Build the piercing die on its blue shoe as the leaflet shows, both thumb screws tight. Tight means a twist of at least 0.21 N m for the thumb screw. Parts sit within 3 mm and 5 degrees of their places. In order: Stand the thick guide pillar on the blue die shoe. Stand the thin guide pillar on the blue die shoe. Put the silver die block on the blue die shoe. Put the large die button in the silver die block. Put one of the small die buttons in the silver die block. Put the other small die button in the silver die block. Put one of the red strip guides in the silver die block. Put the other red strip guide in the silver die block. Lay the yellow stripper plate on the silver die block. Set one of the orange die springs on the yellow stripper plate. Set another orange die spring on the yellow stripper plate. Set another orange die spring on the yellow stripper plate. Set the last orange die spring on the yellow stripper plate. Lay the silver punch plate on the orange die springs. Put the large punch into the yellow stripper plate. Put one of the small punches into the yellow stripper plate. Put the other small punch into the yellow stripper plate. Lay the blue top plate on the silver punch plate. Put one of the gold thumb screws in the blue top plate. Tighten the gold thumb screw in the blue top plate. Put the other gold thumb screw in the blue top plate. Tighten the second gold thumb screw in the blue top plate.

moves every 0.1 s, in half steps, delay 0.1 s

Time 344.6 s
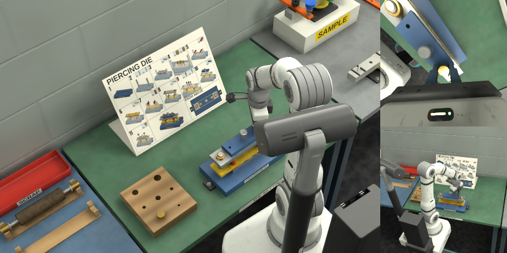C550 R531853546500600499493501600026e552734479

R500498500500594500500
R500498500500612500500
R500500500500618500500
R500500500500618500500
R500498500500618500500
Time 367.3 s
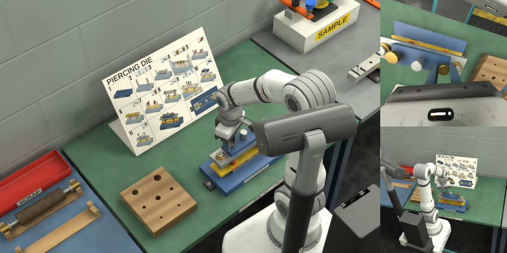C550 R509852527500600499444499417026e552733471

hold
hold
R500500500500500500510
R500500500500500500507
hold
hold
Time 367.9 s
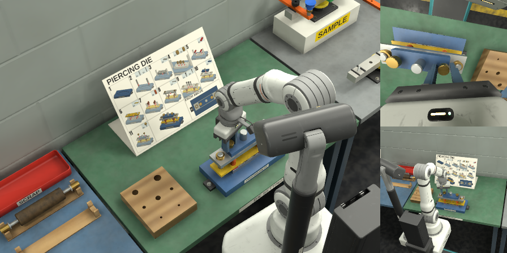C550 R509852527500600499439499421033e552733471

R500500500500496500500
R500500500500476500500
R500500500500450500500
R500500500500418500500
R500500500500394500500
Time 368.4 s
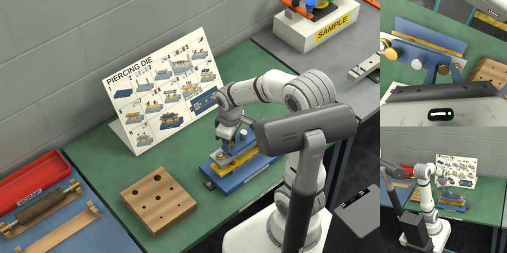C550 R509852527500600499461499408033e552733471

R500500500500382500500
R500498500500380500500
R500498500500378500500
R500500500500378500500
R500500500500380500500
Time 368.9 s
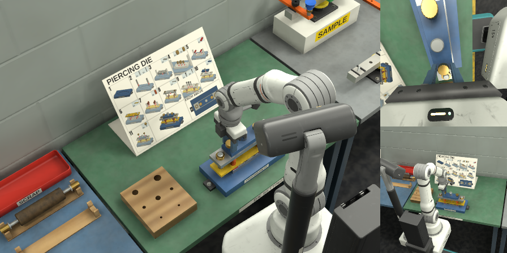C550 R509852527500600499563500422033e552733471

R500500500500380500500
R500500500500380500500
R500500500500380500500
R500500500500380500500
R500500500501380498500
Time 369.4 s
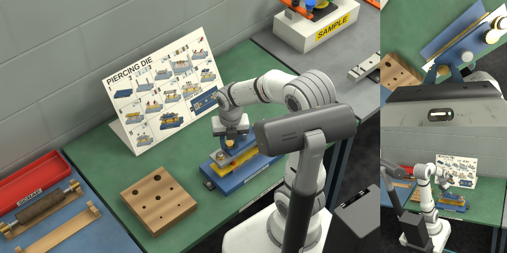C550 R509852527500600499598501521033e552733471

R500500500501380498500
R500500500500380500500
R502498501500380500500
R502498501500380500500
R500500500500378500500
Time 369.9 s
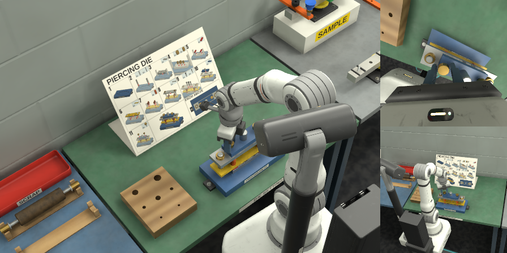C550 R509852527500600499526501597033e552733471

R498500499500378500500
R500500500500380500500
R500500500502380501500
R500500500502380501500
R500500500501380498500
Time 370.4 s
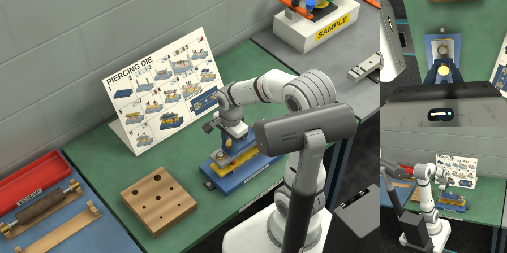C550 R509852527499600499426500567033e552733471

R500500500501380498500
R500500500500384500500
R500498500500404500500
R500498500500430500491
R500500500500462500500
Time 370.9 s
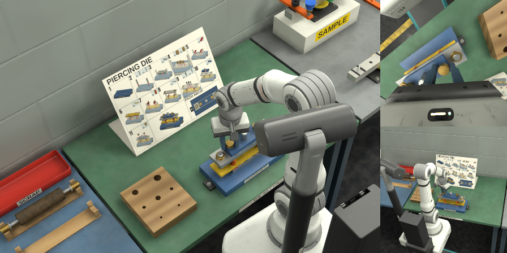C550 R509852527500600499404500471033e552733471

hold
R500500500500498500500
R500500500500500500491
hold
R500500500500504500500
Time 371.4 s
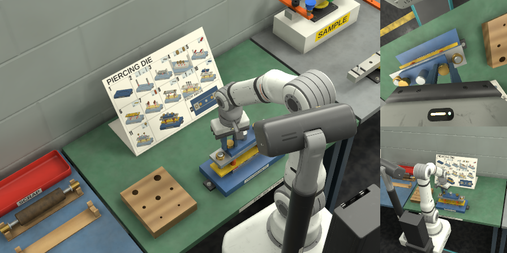C550 R509852527500600499406500465027e552733471

R500500500500524500500
R500500500500552500500
R500500500500584500500
R500500500500606500500
R500500500500616500500
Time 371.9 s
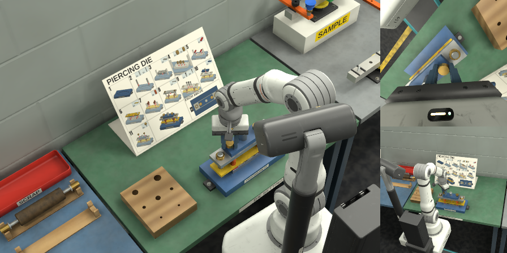C550 R509852527500600499400500510027e552733471

R500500500500620500500
R500500500500622500500
R500500500500620500500
R500500500500620500500
R500500500500620500500
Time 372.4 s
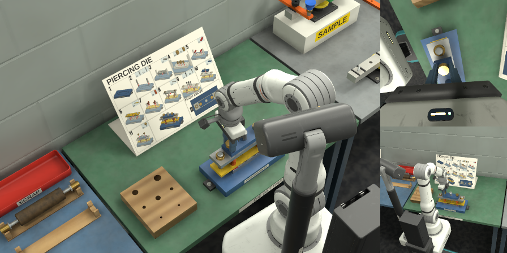C550 R509852527500600499463501593027e552733471

R500500500502620501500
R500500500502620501500
R500500500500622500500
R500500500500622500500
R500500500502620501500
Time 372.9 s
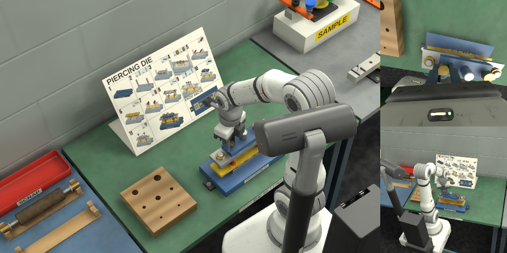C550 R509852527500600499566501575027e551733471

R500500500502620501500
R500500500500620500500
R500500500500620500500
R500500500500620500500
R500500500500622500500
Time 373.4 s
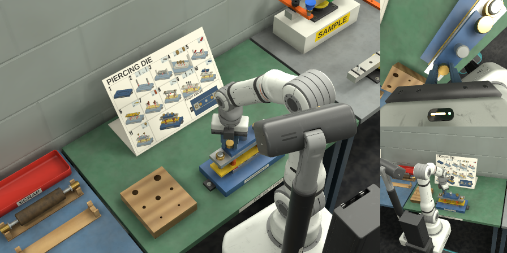C550 R509852527500600499597500476027e552733471

R500500500500622500500
R500500500500620500500
R500500500500620500500
R500500500500620500500
R500500500500620500500
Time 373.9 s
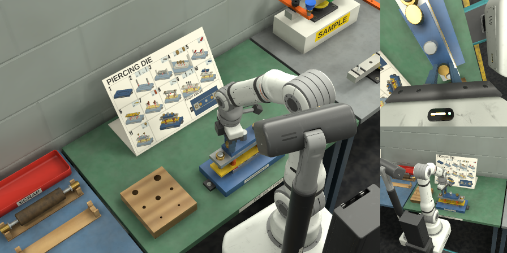C550 R509852527500600499522499402027e551733471

R500500500500616500500
R500500500500596500500
R500500500500570500500
R500500500500538500500
R500500500500514500500
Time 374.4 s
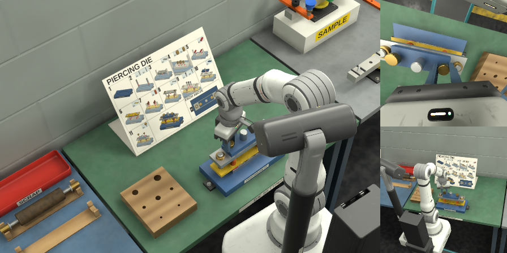C550 R509852527500600499442499419027e551733471

hold
hold
R500500500500500500510
R500500500500500500507
hold
hold
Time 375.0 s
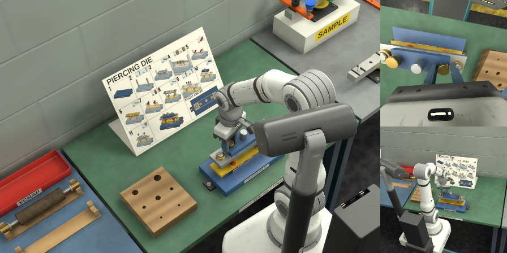C550 R509852527500600499439499420037e551733471

R500500500500496500500
R500500500500476500500
R500500500500450500500
R500500500500418500500
R500500500500394500500
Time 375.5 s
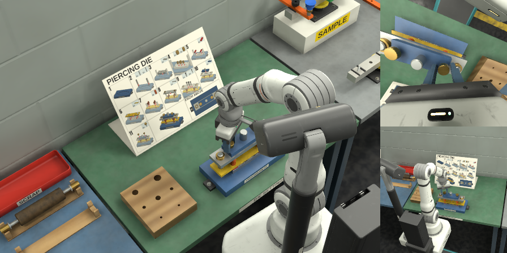C550 R509852527500600499461499408034e551733471

R500500500500382500500
R500500500500380500500
R500498500500380500500
R500498500500380500500
R500500500500378500500
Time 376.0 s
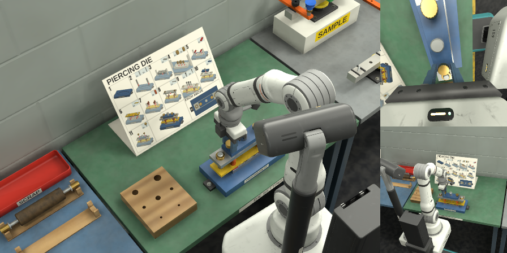C550 R509852527500600499571500429034e552733471

R500500500500378500500
R500500500500380500500
R500500500500380500500
R500500500500380500500
R500500500501380498500
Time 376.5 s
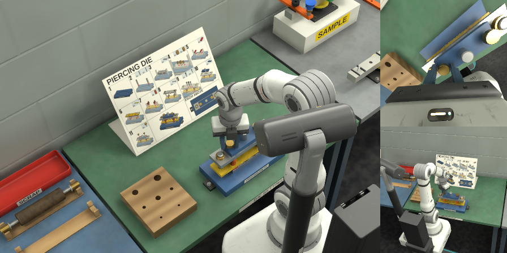C550 R509852527500600499598501521034e552733471

R502500501501380498500
R500500500500380500500
R500500500500380500500
R500498500500380500500
R500498500500380500500
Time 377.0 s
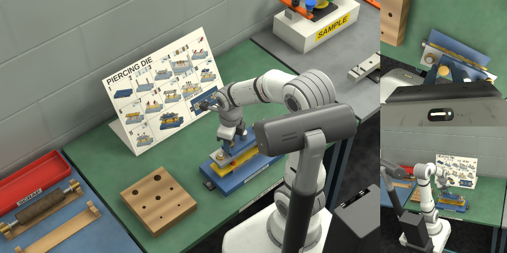C550 R509852527500600499526501597034e551733471

R500500500500380500500
R500500500500380500500
R500500500500380500500
R500500500502380501500
R500500500502378501500
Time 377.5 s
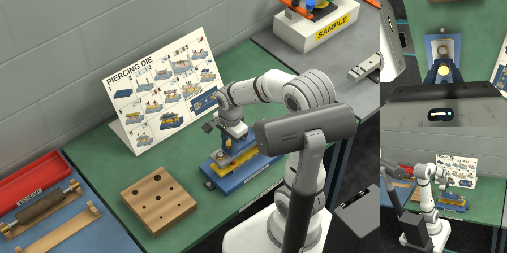C550 R509852527500600499426501567034e551733471

R500500500501378498500
R500500500501384498500
R500500500500404500500
R502498499500430500491
R502498501500462500500
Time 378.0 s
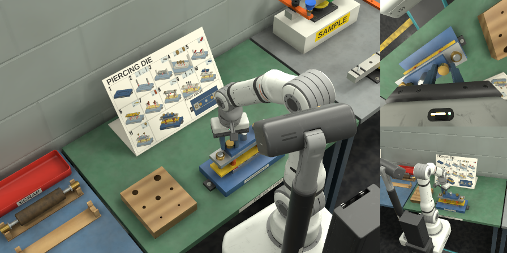C550 R509852527500600499403500475034e551733471

R500500500
R500500500500500500491
hold
hold
R500500500499504502500
R500500500499524502500
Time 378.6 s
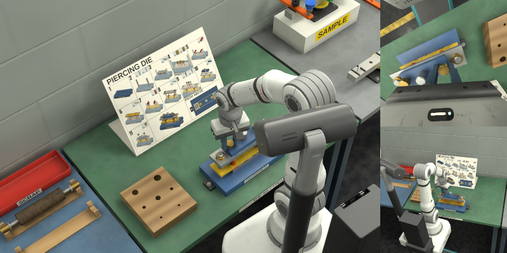C550 R509852527500600500406500465026e552733471

R500500500500550500500
R500500500500582500500
R500500500499606502500
R500500500499618502500
R500500500499620502500
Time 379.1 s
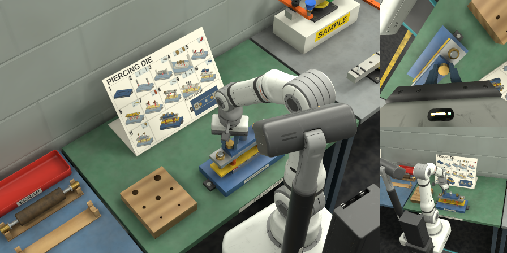C550 R509852527500600499402500520026e552733471

R500500500499620502500
R500500500501622502500
R500500500502622501500
R500500500500620500500
R500500500500620500500
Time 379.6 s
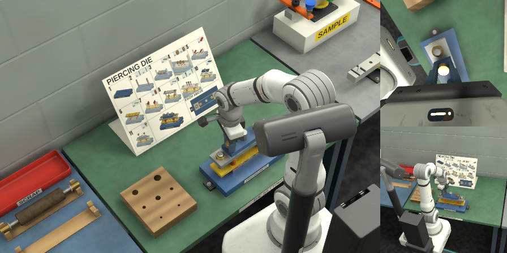C550 R509852527500600499474501597026e551733471

R500500500502620501500
R500500500502620501500
R500500500500620500500
R500500500500620500500
R500500500502620501500
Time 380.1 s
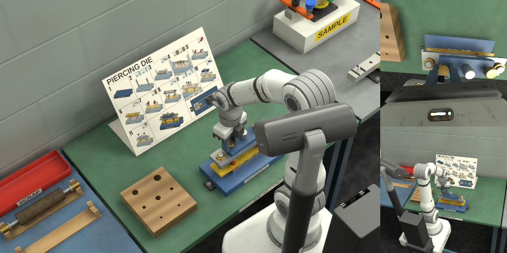C550 R509852527500600499581501559026e551733471

R500500500500622500500
R500500500500622500500
R500500500500620500500
R500500500500620500500
R500500500500620500500
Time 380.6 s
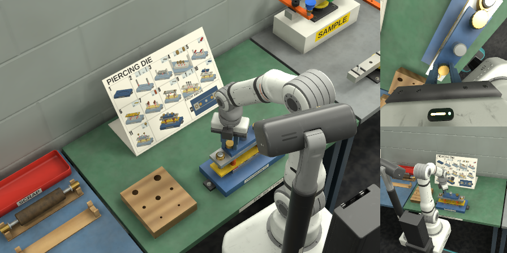C550 R509852527500600499594500465026e551733471

R500500500500620500500
R500500500500620500500
R500500500500622500500
R500500500500622500500
R500500500500616500500
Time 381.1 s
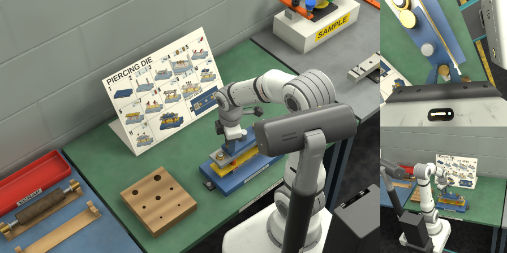C550 R509852527500600499511499401026e551733471

R500500500500596500500
R500500500500570500500
R500500500500538500500
hold
hold
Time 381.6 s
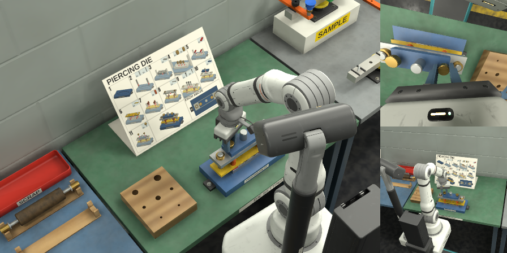C550 R509852527500600499440499420026e551733471

hold
R500500500500500500510
R500500500500500500507
hold
hold
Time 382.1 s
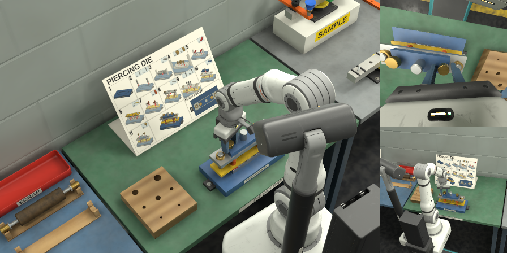C550 R509852527500600499439499421036e551733471

R500500500500486500500
R500500500500464500500
R500500500500434500500
R500500500500404500500
R500500500500386500500
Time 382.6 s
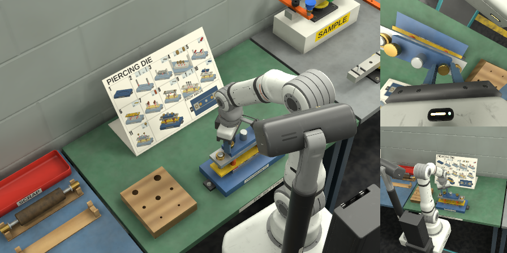C550 R509852527500600499470499405033e551733471

R500500500500380500500
R500500500500380500500
R500500500500380500500
R500500500500380500500
R500498500500380500500
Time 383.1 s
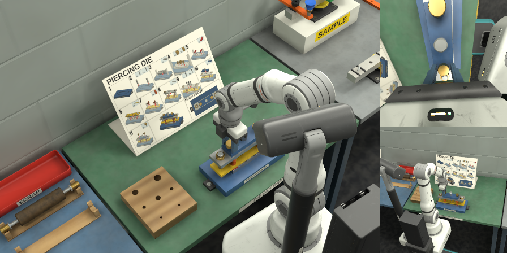C550 R509853527500600499571500429033e551733471

R500498500500380500500
R500500500500380500500
R500500500500378500500
R500500500501378498500
R500500500501380498500
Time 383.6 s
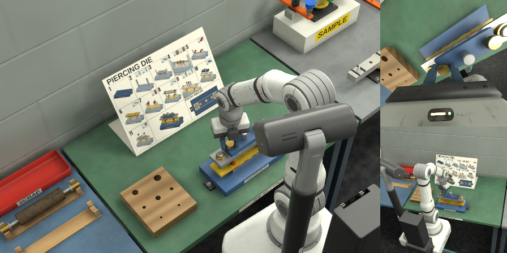C550 R509852527500600499595501532033e552733471

R500500500500380500500
R500500500500380500500
R500500500500380500500
R500500500500380500500
R500500500500380500500
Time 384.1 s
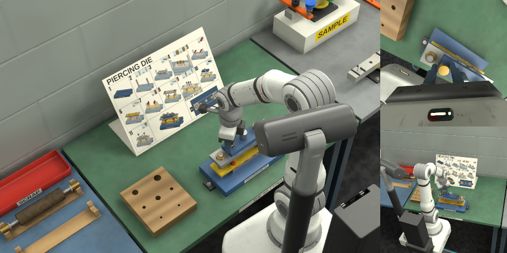C550 R509853527500600499504501600033e551733471

R500498500501380498500
R500498500501380498500
R500500500500378500500
R502500501500378500500
R500500500500380500500
